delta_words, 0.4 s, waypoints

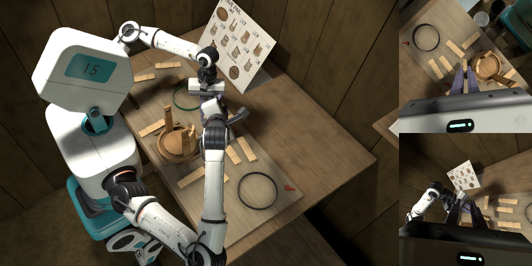R 72 867 694, 11 51 85, 44 74 -51, 30. L 24 1071 786, -2 96 -27, -100 -2 0, 11. Base. Camera 1299, 0 83 56, 100 0 0

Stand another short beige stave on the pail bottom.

R right 0 tipaway 0 L left 8 down 35 away 44 tipaway 13 ccw 17 tipleft 2 close 11 B500500500
